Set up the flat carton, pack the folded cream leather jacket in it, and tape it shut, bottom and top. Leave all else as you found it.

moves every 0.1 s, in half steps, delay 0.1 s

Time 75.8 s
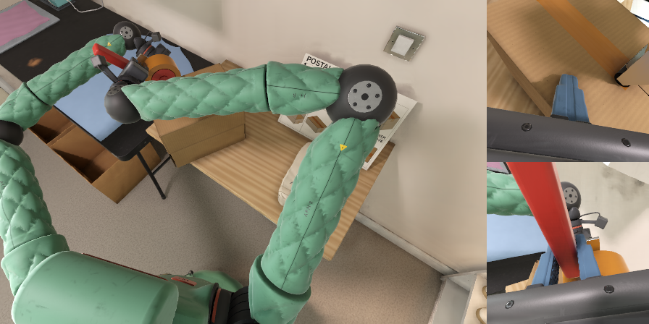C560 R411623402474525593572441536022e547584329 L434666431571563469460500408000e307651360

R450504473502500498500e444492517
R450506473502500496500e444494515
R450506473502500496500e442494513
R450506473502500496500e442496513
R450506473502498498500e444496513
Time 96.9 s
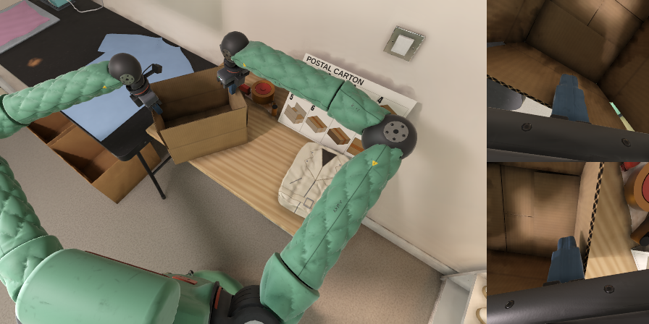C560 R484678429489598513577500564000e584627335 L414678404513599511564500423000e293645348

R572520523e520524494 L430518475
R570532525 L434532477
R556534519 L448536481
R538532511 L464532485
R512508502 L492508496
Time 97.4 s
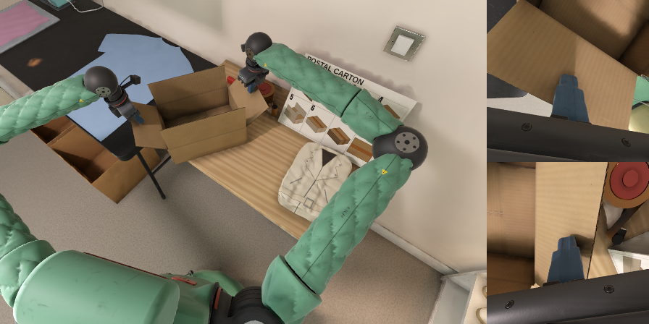C560 R501684435488598513577501564000e591633332 L397684397514598511563500423000e279652335

R474470488 L530470509e533480533
R440452477 L564452521e559466557
R421460469 L584458527e575466569
R409472458 L593470540
R409482442 L595480554
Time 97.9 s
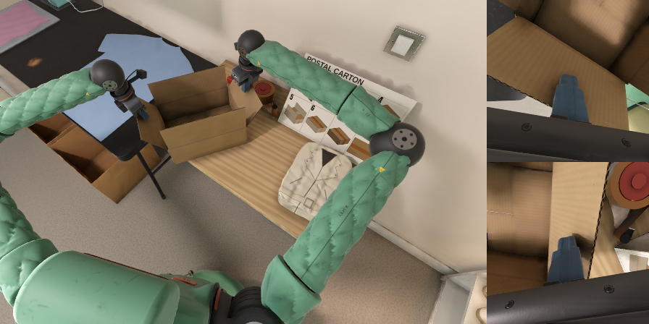C560 R489678430489598513577500564000e585628335 L409678402513599511564500423000e291645346

R413488424e472480514 L589488570
R430492411e484480504 L575494581
R434494405e486484504 L569496585
R434496409e482490510 L569496583
R435498421e476490514 L565498575
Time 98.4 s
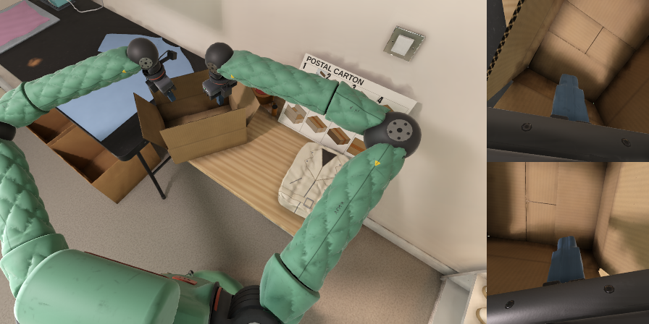C560 R470676411489598514577500564000e582622335 L428676421513599510564499423000e310643360

R441498431e474488514 L559498567
R463498431 L537496567
R493496422 L507494572
R515498418 L487500576
R523508420 L477508576
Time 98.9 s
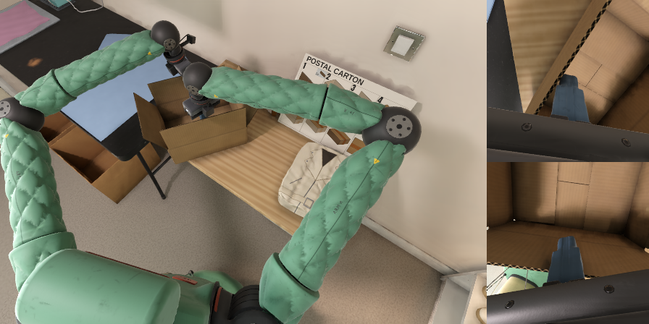C560 R458677391489598514577500564000e580617333 L440676441513599510564499423000e327642369

R523520426e534510477 L473520572
R523532432 L475532566
R519534444 L479534552
R513532458 L483534538
R502508490 L494508508
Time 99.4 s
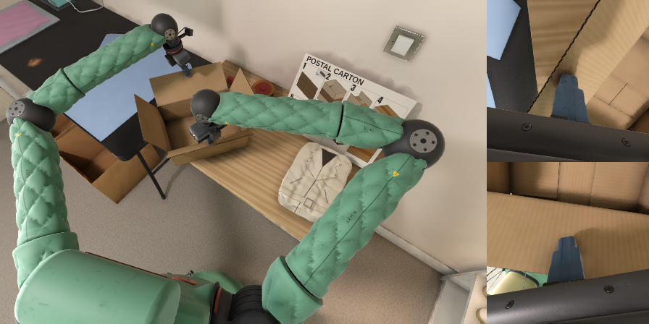C560 R464683373488598515577500564000e590619326 L434683458514599510563499423000e332647372

R490474526 L507470470
R479454556 L519450438e498476494
R471458576 L525456418
R473456576e451490537 L525456422
R477438562 L521438438
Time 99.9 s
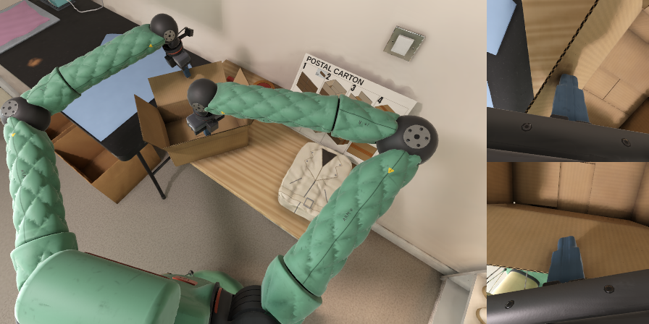C560 R461678382489598513577500564000e585618330 L437678449513598511564500423000e329643370

R485438538 L515438458
R494468512 L506466478
R500490502
hold
hold
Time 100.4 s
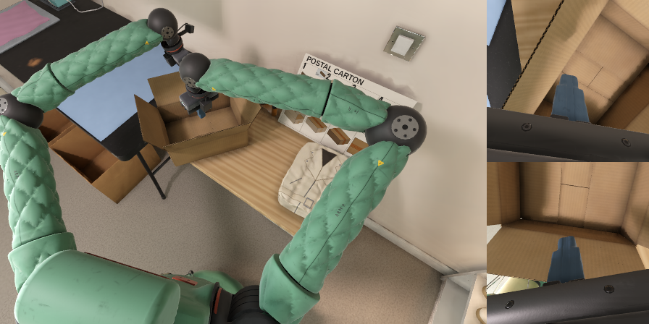C560 R458668391489598513577500564000e579614332 L441668440513598511564500423000e329638368

R554472487 L516466478
R606448476500502500514e577512437 L537438457500498500514
R635446468498506502511e589518424 L561442431498486500512
R631466470496508502530e579530431 L573470415496474498526
R624484476492514502500e575538433 L580490411494468496500
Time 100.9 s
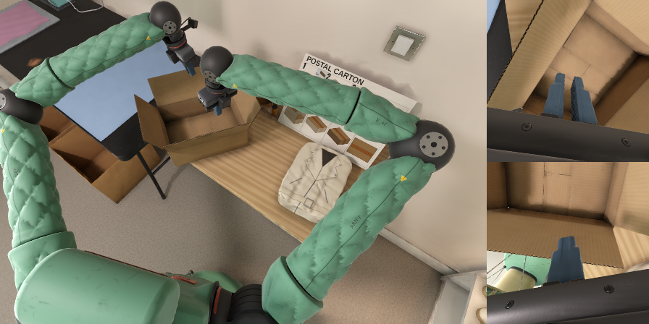C560 R476660387489598513578501562002e593615320 L448659432513599511567499426013e332633368

R624494476490518502537e569542433 L588498404492464496528
R624498474488518500500e565540431 L588500400490464496500
R625498472488520500520e561544431 L588498396492464496520
R623496472490520502500e555546433 L588496394492464496500e566470507
R627496472490520502518e553548431 L590496394492464496514
